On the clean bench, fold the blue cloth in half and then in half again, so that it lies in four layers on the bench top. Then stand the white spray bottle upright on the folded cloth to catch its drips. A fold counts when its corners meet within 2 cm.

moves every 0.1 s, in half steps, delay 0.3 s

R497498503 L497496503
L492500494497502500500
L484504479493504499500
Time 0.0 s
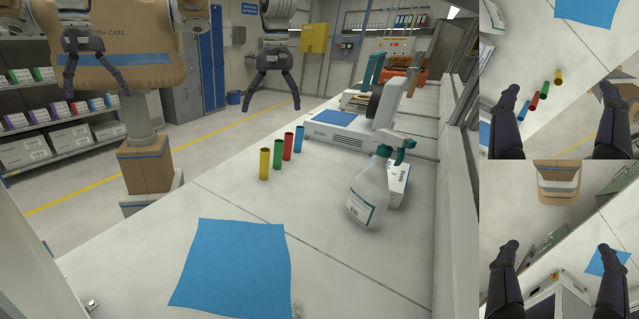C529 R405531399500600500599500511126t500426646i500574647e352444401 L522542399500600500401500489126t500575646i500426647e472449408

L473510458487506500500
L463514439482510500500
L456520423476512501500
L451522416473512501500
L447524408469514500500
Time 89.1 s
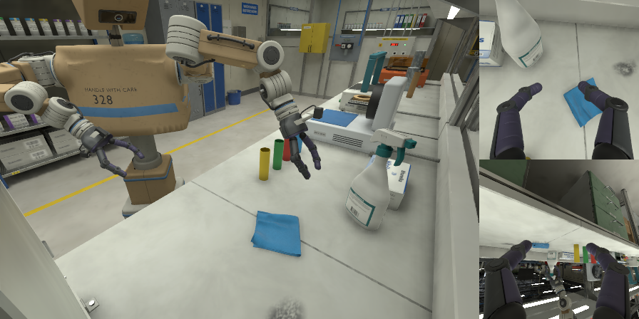C529 R415585396574567493511499599089t500447646i500552647e311529383 L548574371541578452437486423056t500538646i500465647e467501402

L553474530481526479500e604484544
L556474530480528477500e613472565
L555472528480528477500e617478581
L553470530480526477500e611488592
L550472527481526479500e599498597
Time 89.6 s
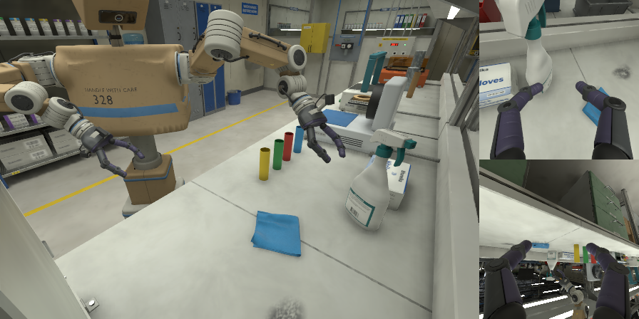C529 R415585396574567493511499599089t500447646i500552647e311529383 L563567378541559431419489443053t500535646i500466647e489499408

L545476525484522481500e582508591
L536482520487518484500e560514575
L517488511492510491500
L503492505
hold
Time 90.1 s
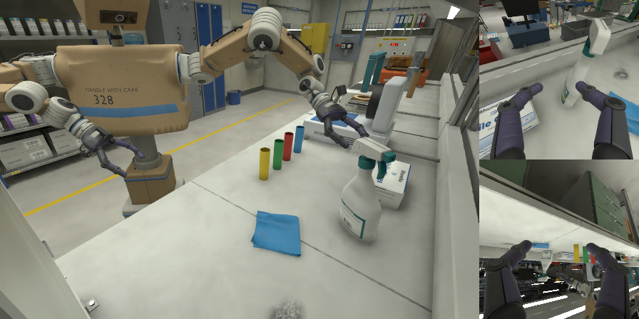C529 R415585396574567492511500599089t500447646i500552647e311529383 L578561384533540414407498464053t500535646i500466647e517496432

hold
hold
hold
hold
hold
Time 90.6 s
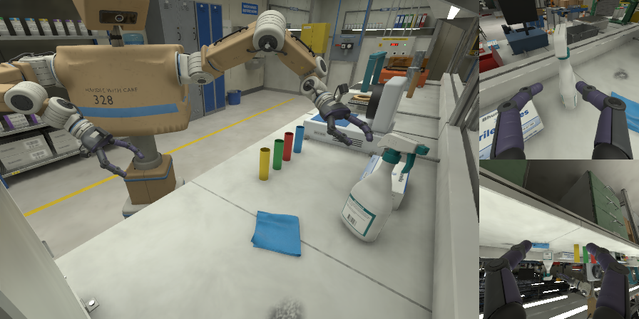C529 R415585396574567493511499599089t500447646i500552647e311529383 L579560384531537413406500466053t500535646i500466647e521497437

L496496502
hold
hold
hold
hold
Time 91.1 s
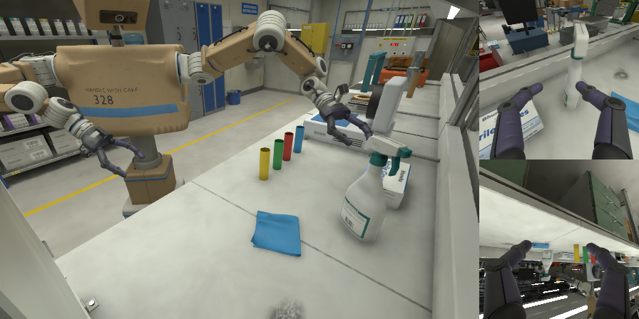C529 R415585396574567493511499599089t500447646i500552647e311529383 L579560384531537413406500466053t500535646i500466647e521497437

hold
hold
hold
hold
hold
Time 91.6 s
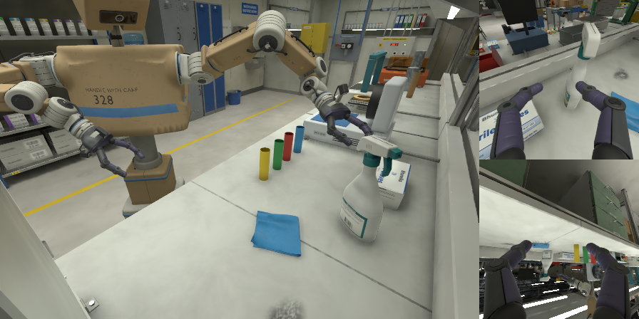C529 R415585396574567493511499599089t500447646i500552647e311529383 L579560384531537413406500466053t500535646i500466647e521497437

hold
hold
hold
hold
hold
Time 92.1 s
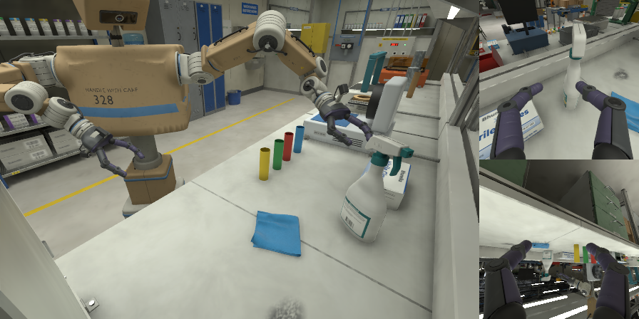C529 R415585396574567493511499599089t500447646i500552647e311529383 L579560384531537413406500466053t500535646i500466647e521497437

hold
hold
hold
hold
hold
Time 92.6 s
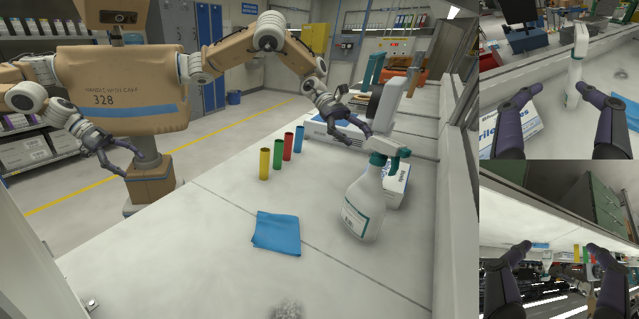C529 R415585396574567493511499599089t500447646i500552647e311529383 L579560384531537413406500466053t500535646i500466647e521497437

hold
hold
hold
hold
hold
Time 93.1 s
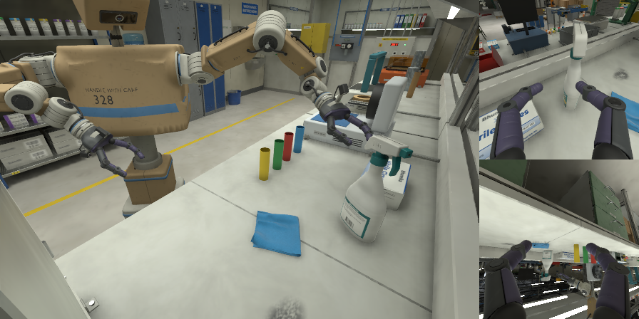C529 R415585396574567493511499599089t500447646i500552647e311529383 L579560384531537413406500466053t500535646i500466647e521497437

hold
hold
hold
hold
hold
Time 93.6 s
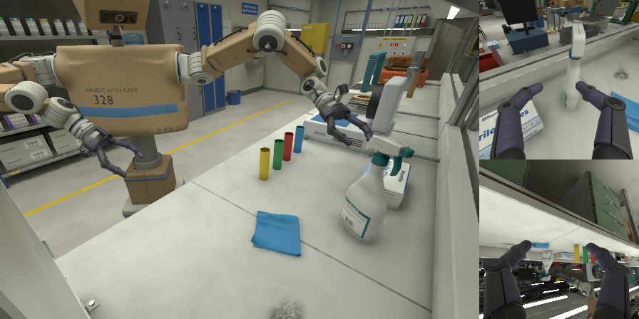C529 R415585396574567493511499599089t500447646i500552647e311529383 L579560384531537413406500466053t500535646i500466647e521497437

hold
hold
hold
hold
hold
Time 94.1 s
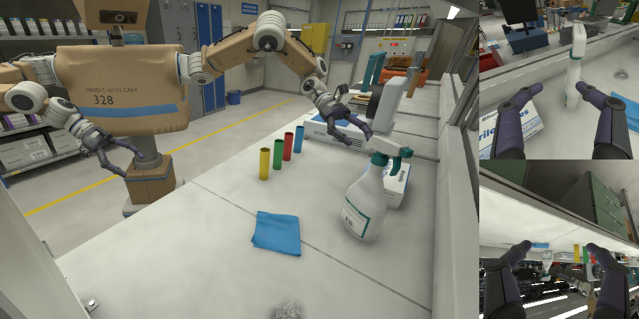C529 R415585396574567493511499599089t500447646i500552647e311529383 L579560384531537413406500466053t500535646i500466647e521497437

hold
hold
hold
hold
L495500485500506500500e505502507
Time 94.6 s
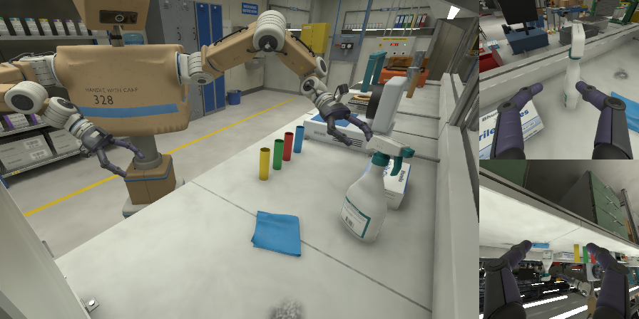C529 R415585396574567493511499599089t500447646i500552647e311529383 L579560384531537413406500466053t500535646i500466647e521497437

L492504467500510500500e510504513
L489504454498514499500e509510511
L489506448498514499500e510522501
L491506445501514498500
L493508449500512500500
L496508455500508500500
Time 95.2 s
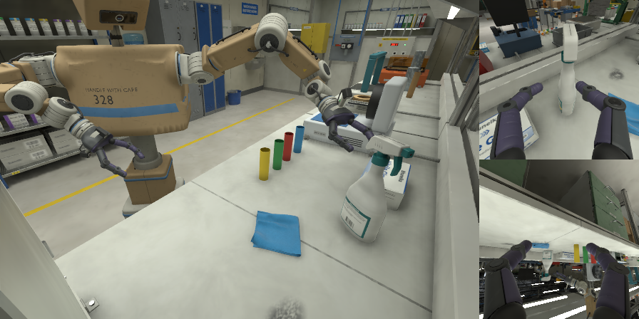C529 R415585396574567493511499599089t500447646i500552647e311529383 L578562376524537410403500474053t500535646i500466647e523498439

L501508464
L502510467
L502510467e498532477
L502508470e495532475
L502506473e497534476
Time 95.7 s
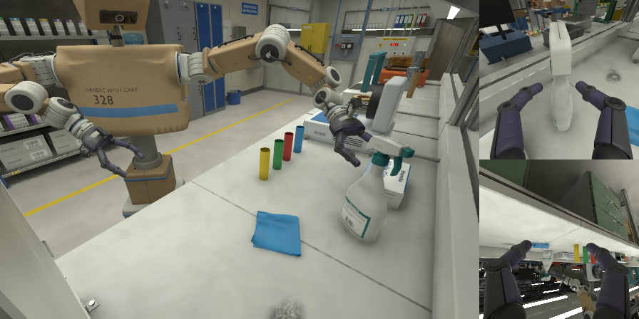C529 R415585396574567493511500599089t500447646i500552647e311529383 L577565363517537409402500482053t500535646i500466647e524505436

L500502487500500500500
hold
hold
hold
hold
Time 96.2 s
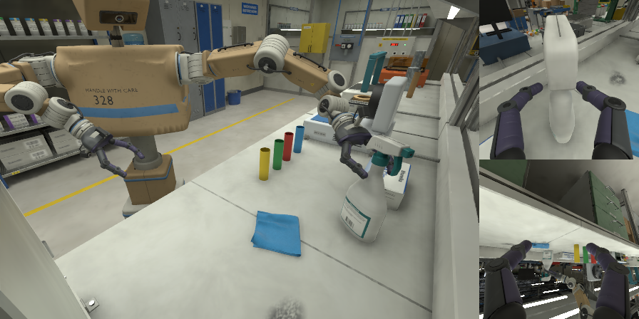C529 R415585396574567493511499599089t500447646i500552647e311529383 L578568356517537409402500482053t500535646i500466647e523512432

hold
L496496502
L494496500
hold
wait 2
Lt500495500i500505500
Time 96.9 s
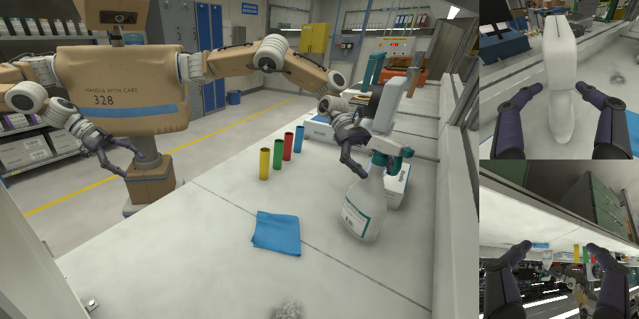C529 R415585396574567493511499599089t500447646i500552647e311529383 L578568356517537409402500482053t500535646i500466647e523512431

hold
Lt500495500i500505500
Lt500495500i500505500
Lt500495500i500505500
Lt500495500i500505500
Lt500495500i500505500
Lt500495500i500505500
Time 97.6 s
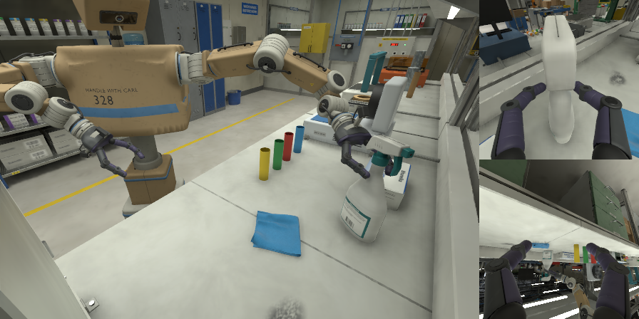C529 R415585396574567493511499599089t500447646i500552647e311529383 L578568356517537409402500482040t500528646i500472647e523512431

Lt500495500i500505500
Lt500501500i500505500
Lt500501500i500502500
Lt500487495i500518493
Lt500473488i500533483
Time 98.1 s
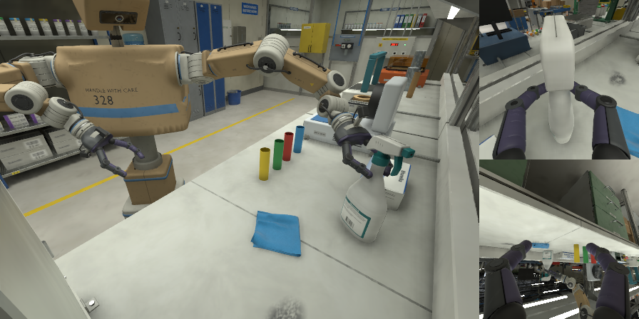C529 R415585396574567493511499599089t500447646i500552647e311529383 L578568356517537409402500482027t500522646i500479647e523512431

Lt500465482i500544472
hold
hold
L496474505i500544472
L493452505e486476488
L474436499e474460478
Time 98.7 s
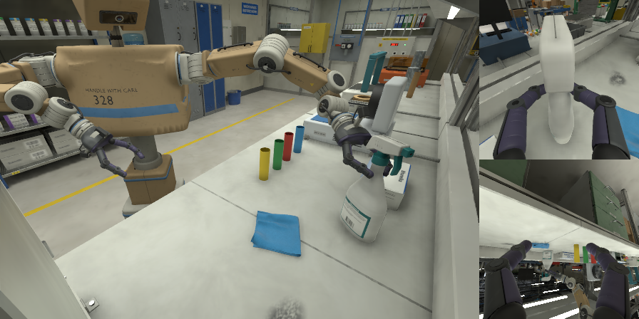C529 R415585396574567493511499599089t500447646i500552647e311529383 L578568356517537409402500482022t500519645i500481646e523512431

L450438500498502499500
L425458499e457446474
L405480498500502500500e451454468
L395494497500504500500e443462465
L393496496e443470465
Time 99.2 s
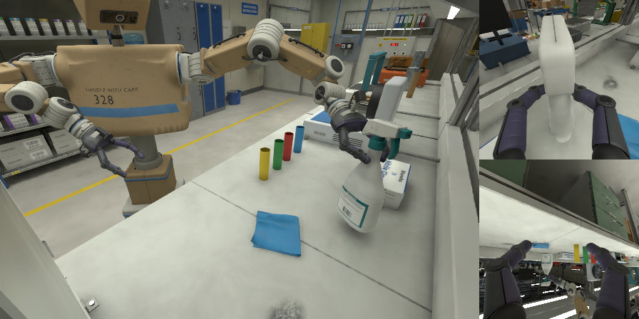C529 R415585396574567493511499599089t500447646i500552647e311529383 L572557356517537409402500482022t500519645i500481646e517503428

L393496496e445470472
L395494497499504502500e450470481
L392494497e449474483
L396498498502504501500e447480481
L415506498502504501500
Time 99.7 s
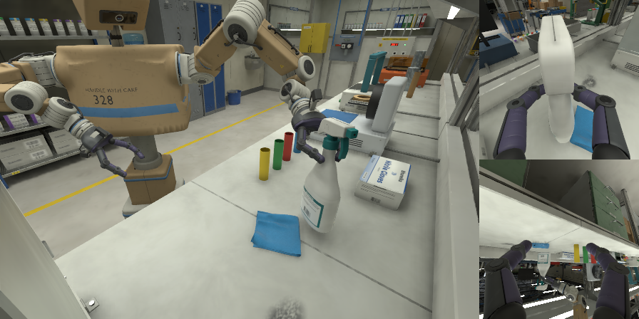C529 R415585396574567493510499599089t500447646i500552647e311529383 L546557355516537409401501483022t500519645i500481646e502491419

L442516500
L469526502
L487528502
L496514502
hold
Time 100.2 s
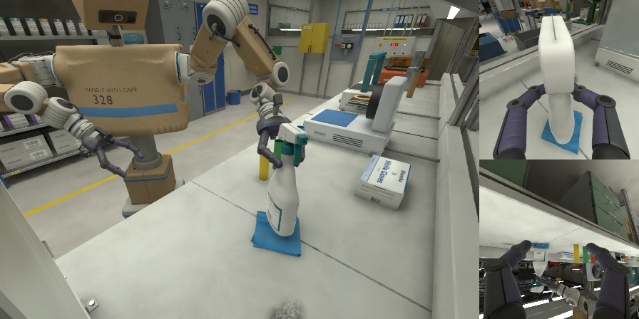C529 R415585396574567493510499599089t500447646i500552647e311529383 L525561355514538408401500485022t500519645i500481646e491487415

hold
hold
L496494505
L497498503
L497502503
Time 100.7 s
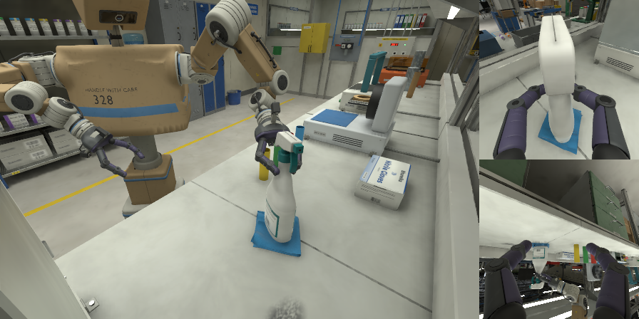C529 R415585396574567493511500599089t500447646i500552647e311529383 L524565354514538408401500485022t500519645i500481646e492490414

L496504505
L496502505
L496502505
L496502505
L499504504
